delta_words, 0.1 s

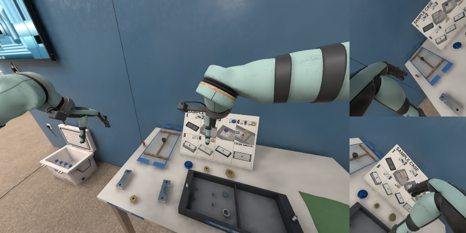R 110 237 322, 0 100 0, 36 0 93, 81, tips 13 -10 103, 18 89 104, 3 89 105. L -292 241 346, 0 100 -1, -36 -1 -93, 81, tips 13 10 103, 18 -89 104, 3 -90 105. Base. Head 21 23. Camera 1437, -1 47 88, 100 3 0

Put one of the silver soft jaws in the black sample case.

R right 1 up 1 near 1 tipaway 0 L right 1 up 1 tipaway 0 B531508500
